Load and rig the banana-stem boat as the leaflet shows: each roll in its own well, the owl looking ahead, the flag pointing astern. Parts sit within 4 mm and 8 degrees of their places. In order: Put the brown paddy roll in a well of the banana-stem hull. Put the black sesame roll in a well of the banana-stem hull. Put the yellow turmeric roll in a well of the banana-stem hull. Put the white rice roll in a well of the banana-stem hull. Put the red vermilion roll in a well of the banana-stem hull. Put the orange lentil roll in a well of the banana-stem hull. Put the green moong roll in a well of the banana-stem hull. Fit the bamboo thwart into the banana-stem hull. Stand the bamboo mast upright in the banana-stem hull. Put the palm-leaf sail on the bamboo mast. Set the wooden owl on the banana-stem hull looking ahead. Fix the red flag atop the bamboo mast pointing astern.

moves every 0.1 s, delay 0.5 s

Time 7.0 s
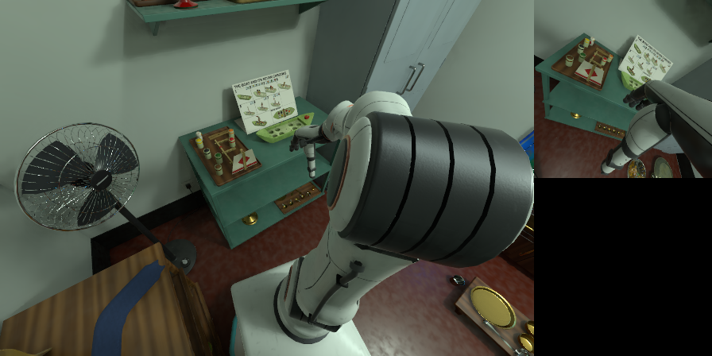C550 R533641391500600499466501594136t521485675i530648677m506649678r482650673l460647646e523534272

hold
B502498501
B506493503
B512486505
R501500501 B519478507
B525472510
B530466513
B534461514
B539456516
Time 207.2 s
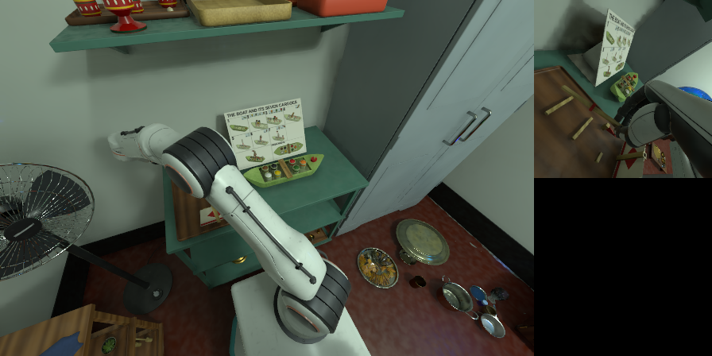C549 R435657384524597490581485556004t521552676i533578678m508577678r485560580l469559572e474563310

R517486506495492489500
R517485507495491489500
R517485507495491489500
R517485506496491489500
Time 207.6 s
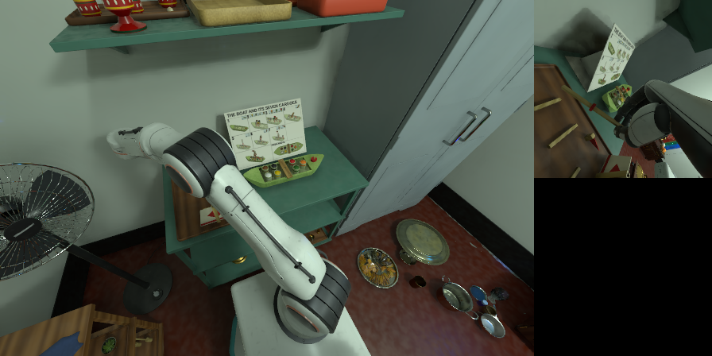C549 R441651386539591488572478566004t521552676i533578678m508577678r485560580l469559572e474564311

R517487506496492489500
R517487506495492489500
R517488506495491489500
R517489506496491489500
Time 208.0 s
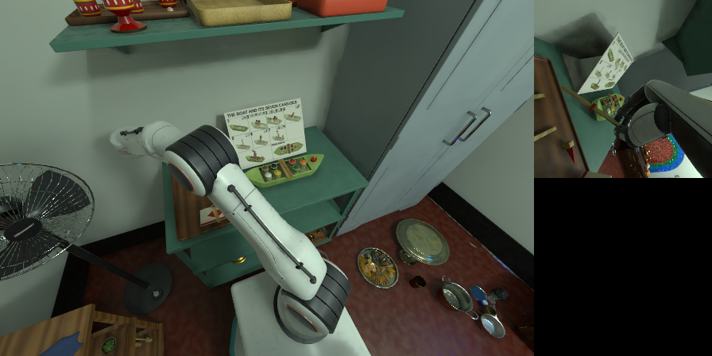C549 R449645389555583487558473577004t521552676i533578678m508577678r485560580l469559572e476563311

R519491507496492489500
R522492509495492489500
R526493511495491490500
R529494511495491490500
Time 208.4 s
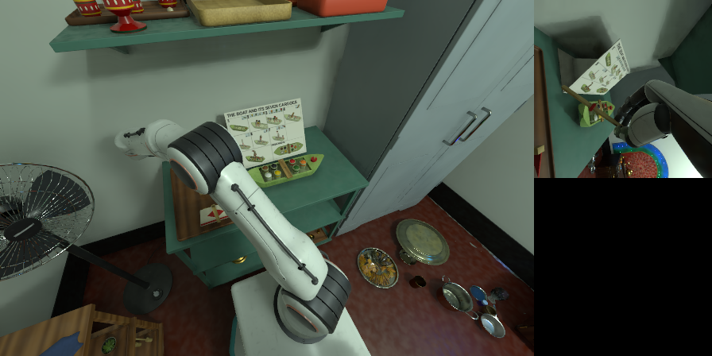C549 R456639392569571489543471585004t521552676i533578678m508577678r485560580l469559572e477561310

R530495511495491489500t499508498m500494497r500501499
R529496511496491489500
R530497512496492490500
R531498512495492490500
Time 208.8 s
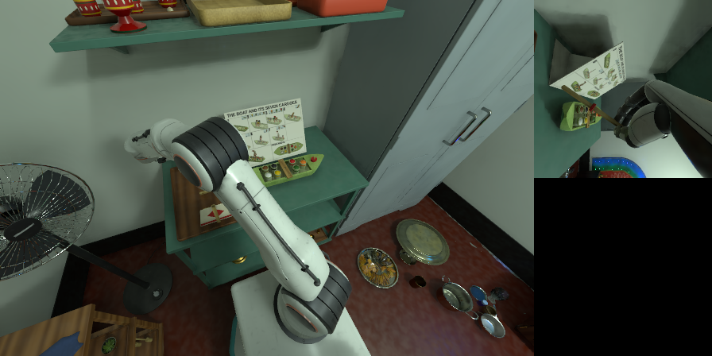C549 R465635396581559494527472592004t521552676i533578678m508577678r485560580l469559572e480558310

R532498512495491490500
R530499512495491490500
R531499513495491489500
R531499513496491489500
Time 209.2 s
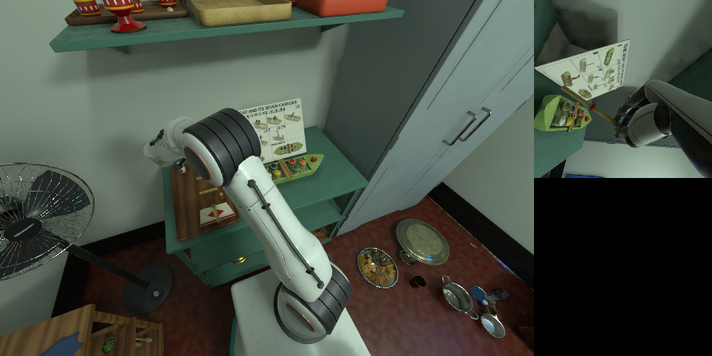C549 R478633402590544502510476597004t521552677i533578678m509576678r486561579l469559572e486554309

R531498511496491490500
R531498510495491490500
R529500510495491490500
R528502511495491490500
